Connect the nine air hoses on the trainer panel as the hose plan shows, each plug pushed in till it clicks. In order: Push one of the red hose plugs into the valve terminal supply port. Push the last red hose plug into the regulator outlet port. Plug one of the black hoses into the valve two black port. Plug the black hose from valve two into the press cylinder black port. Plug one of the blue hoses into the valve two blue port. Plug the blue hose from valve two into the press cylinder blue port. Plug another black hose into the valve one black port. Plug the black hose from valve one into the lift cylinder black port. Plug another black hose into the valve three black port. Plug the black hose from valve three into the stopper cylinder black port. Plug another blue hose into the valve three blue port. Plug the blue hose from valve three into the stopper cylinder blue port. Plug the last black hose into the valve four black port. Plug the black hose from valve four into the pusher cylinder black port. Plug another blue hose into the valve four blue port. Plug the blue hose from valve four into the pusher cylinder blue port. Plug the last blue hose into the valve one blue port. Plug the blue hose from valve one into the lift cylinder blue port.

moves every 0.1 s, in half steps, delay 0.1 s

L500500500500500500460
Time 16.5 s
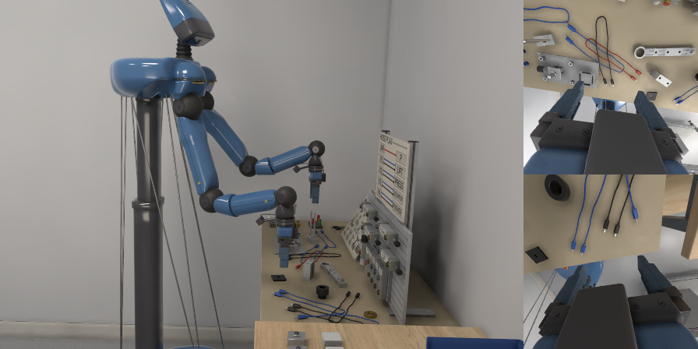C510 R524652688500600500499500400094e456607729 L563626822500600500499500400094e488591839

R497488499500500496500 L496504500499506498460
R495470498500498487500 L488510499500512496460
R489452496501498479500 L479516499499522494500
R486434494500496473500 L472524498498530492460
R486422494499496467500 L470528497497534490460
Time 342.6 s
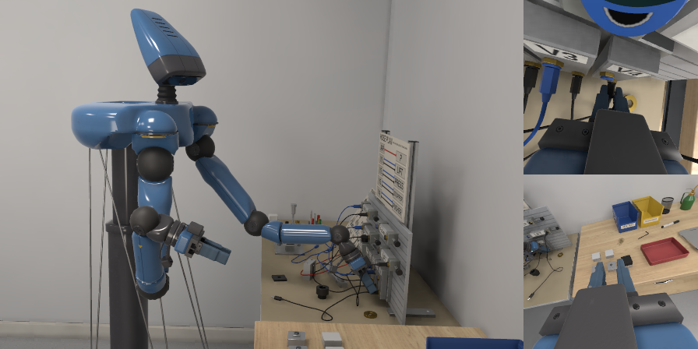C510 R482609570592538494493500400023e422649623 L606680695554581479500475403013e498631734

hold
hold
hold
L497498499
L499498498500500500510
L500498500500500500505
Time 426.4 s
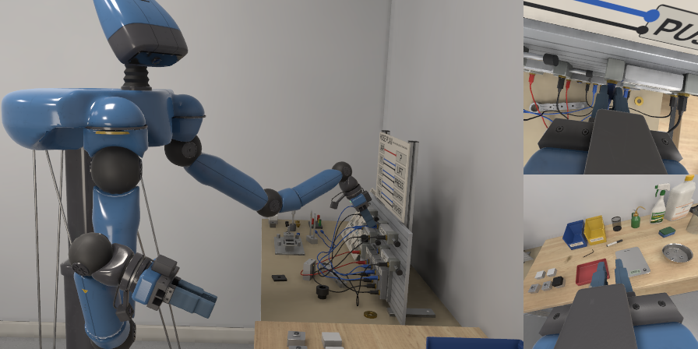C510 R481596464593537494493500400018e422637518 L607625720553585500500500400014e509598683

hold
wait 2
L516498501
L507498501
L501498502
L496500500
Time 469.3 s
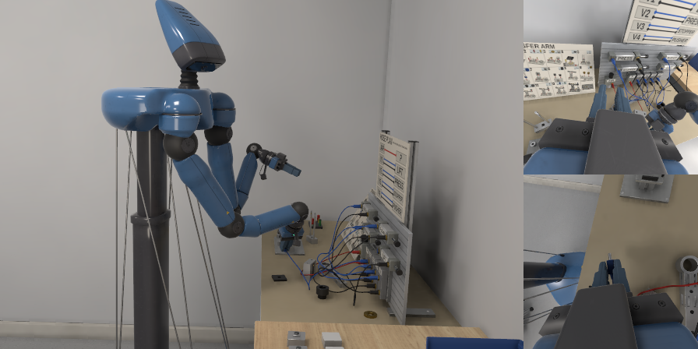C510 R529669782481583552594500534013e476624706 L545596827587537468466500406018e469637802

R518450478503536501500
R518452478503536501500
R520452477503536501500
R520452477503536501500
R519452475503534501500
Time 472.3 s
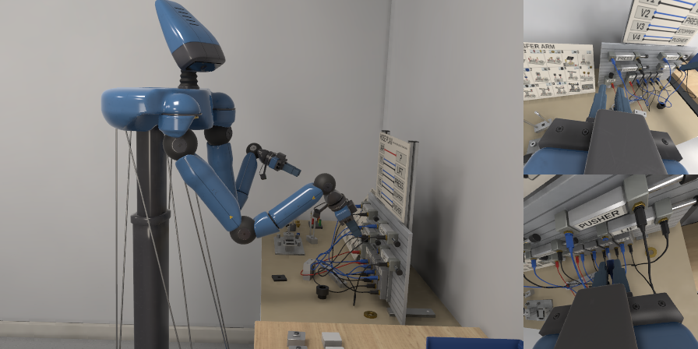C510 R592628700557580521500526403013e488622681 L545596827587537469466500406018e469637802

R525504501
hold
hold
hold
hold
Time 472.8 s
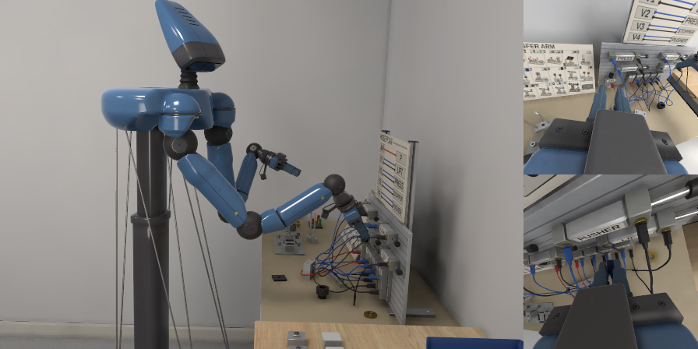C510 R597629700555581521499526404013e493618681 L545596827587537469466500406018e469637802

hold
hold
R503518510
R506538517498500501500
R508554525
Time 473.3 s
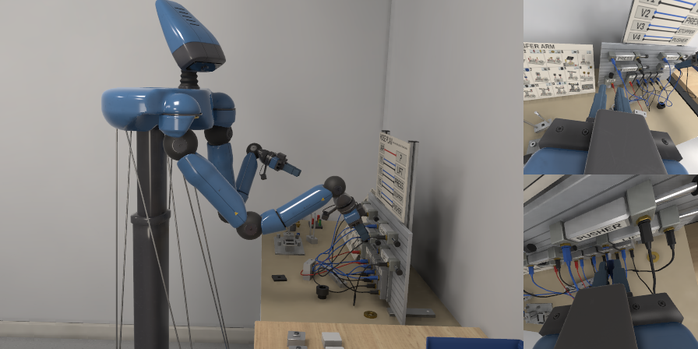C510 R598633702555581521499526403013e493618682 L545596827587537469466500406018e469637802

R510558529
R516552523
R522538518
R520520510
R517506503
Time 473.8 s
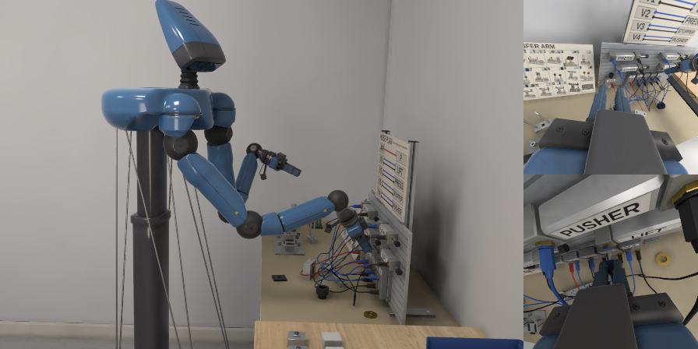C510 R602645707555581521499525403013e494617684 L545596827587537469466500406018e469637802

R515498499
R513498498
R512500497
hold
hold
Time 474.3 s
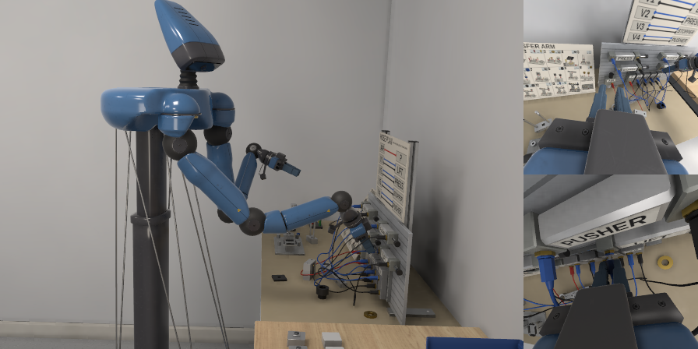C510 R604645708554581521499526403013e496615684 L545596827588537469466500406018e469637802

R512498497
R516498497
R519498497
R521498497
R525498497
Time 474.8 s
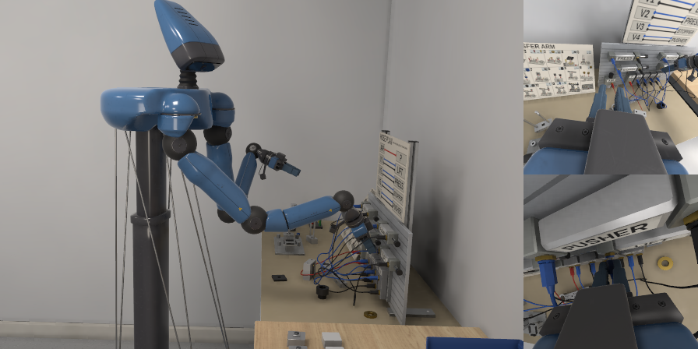C510 R606645708553582521499526403013e497614685 L544596827588537468466500406018e469637802

R530498497
hold
hold
R510498497
R499500498
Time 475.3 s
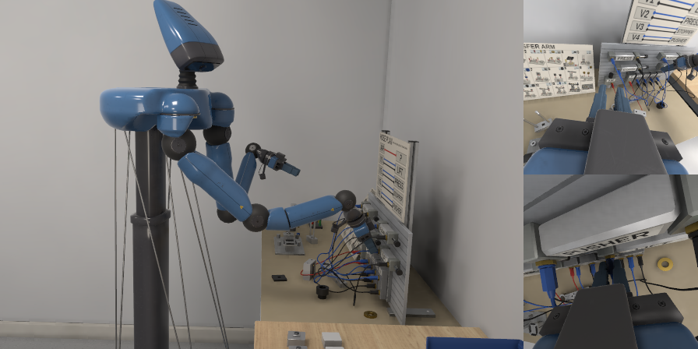C510 R607645707552582521500525403013e499612685 L544596827588537469466500406018e469637802

R497500499
R497500499
hold
hold
R502500499
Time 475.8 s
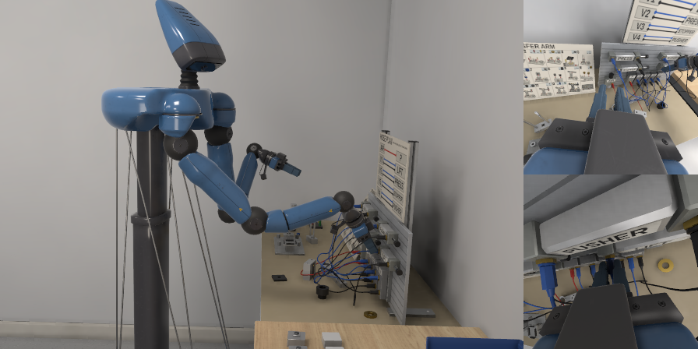C510 R607645707555581521499526403013e497614685 L545596827587537469466500406018e469637802

R504500498500500500510
R504500498500500500506
hold
hold
hold
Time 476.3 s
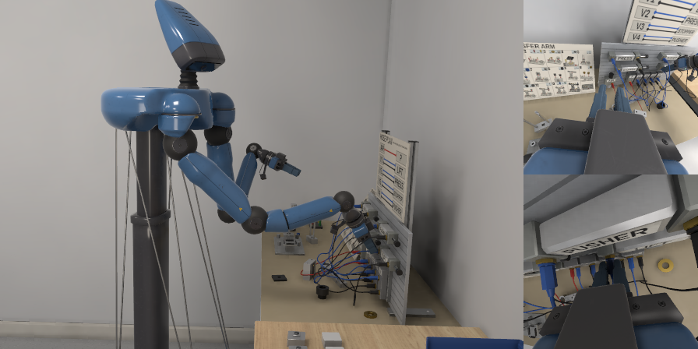C510 R607645707555581521500526403017e497614684 L545596827587537469466500406018e469637802

hold
R497496499
R492482497
R487466491
R473452486
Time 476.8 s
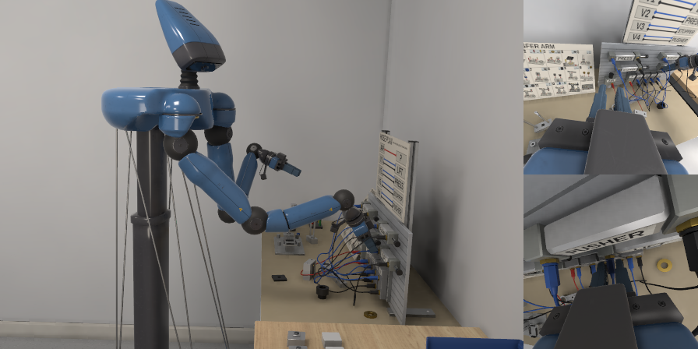C510 R606641706555581521499526403019e497614684 L545596827587537469466500406018e469637802

R461440484
R452432483
R443428483499500498521
R432436493492502493500
R425448506484504490500
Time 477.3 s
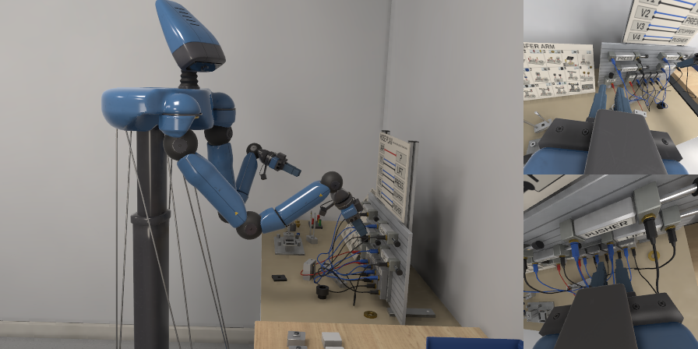C510 R594625702556580520500524403019e493618683 L545596827587537468466500406018e469637802

R420456515480504487500
R418460518480502486500
R418462518480502486500
R423464515480502486500
R439472512484500490500
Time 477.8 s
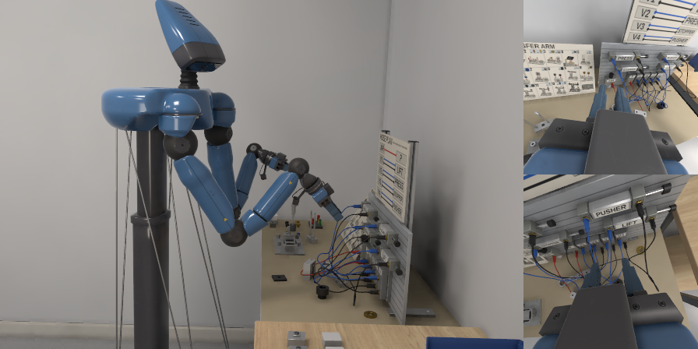C510 R571613706567574504499507400040e480627688 L545596827587537469466500406018e469637802

R458480509488500493500
R478490506
hold
R500500500
hold
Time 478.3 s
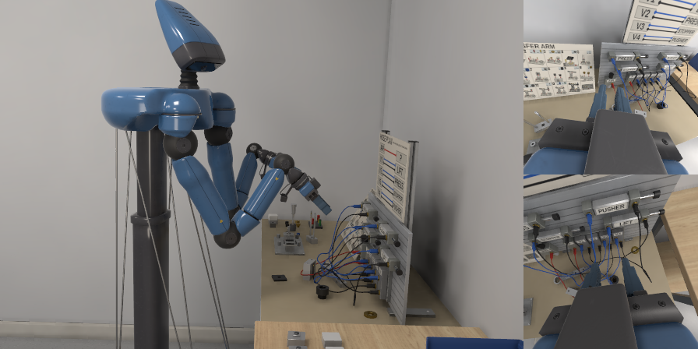C510 R563610708571571499499499400040e474629691 L545596827587537469466500406018e469637802

hold
L500500500500500500526
hold
hold
hold
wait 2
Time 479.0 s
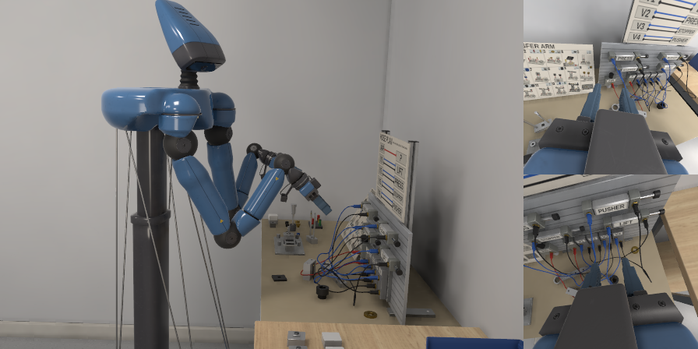C510 R564610708571571499499499400040e474629691 L545596827587537469466500406044e469637802

L497498499
hold
hold
hold
hold
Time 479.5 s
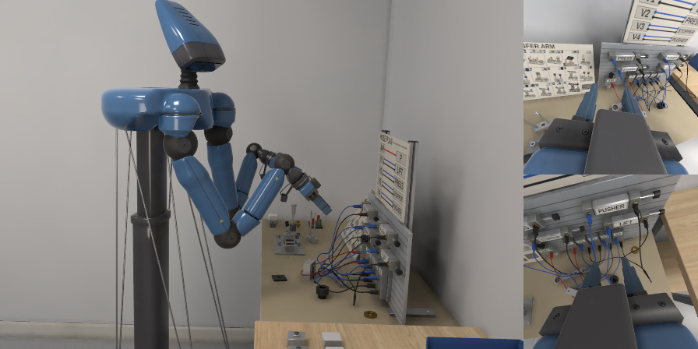C510 R563610708571571499499499400040e474629691 L545596827587537469466500406044e469637802

hold
hold
hold
hold
hold
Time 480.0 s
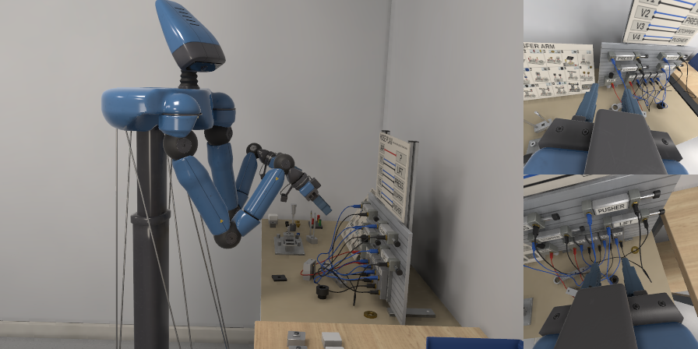C510 R563610708571571499499499400040e474629691 L545596827587537469466500406044e469637802

done
